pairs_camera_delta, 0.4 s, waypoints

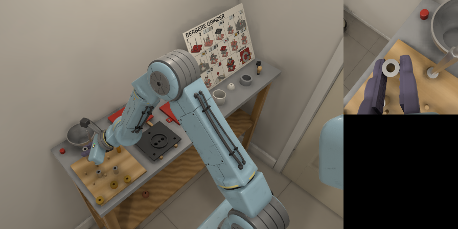R -302 121 965, -82 36 44, 3 -75 67, 16. Base. Camera 1705, 0 -67 -74

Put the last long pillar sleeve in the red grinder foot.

position x=+140 y=-46 z=-9 rotation rx=-0.1 ry=+0.0 rz=-0.1 grip=-16 | base forward=+0 left=+0 turn_left=+0.0
